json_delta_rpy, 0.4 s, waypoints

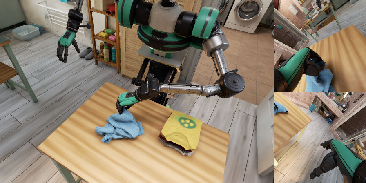R 326 -437 177, 0 0 -100, 100 0 0, 96, tips 15 -12 123, 21 106 124, 4 106 125, -13 107 122, -28 104 102. L 444 -7 84, 3 -9 -100, -31 94 -9, 1, tips 16 -42 122, 20 -59 125, 4 -57 125, -13 -52 122, -28 -54 109. Base. Camera 922 263 745, -65 -29 -70, -46 89 6

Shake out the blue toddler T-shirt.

{"right": {"position": {"x": 0.1, "y": -0.2, "z": -0.1}}, "left": {"position": {"x": 26.4, "y": 25.1, "z": 48.8}, "rotation": {"roll": -2.5, "pitch": -0.9, "yaw": 9.2}, "grip": 0.00, "thumb": {"thumb_x": 2.5, "thumb_y": -21.1, "thumb_z": -10.1}, "index": {"index_x": -0.1, "index_y": 16.5, "index_z": -6.1}, "middle": {"middle_x": 0.4, "middle_y": 7.5, "middle_z": -3.3}, "ring": {"ring_x": 0.1, "ring_y": 0.8, "ring_z": -0.3}, "little": {"little_x": 0.0, "little_y": 0.5, "little_z": 0.0}}, "base": {"forward": -0.1, "left": -0.3, "turn_left": 0.0}}
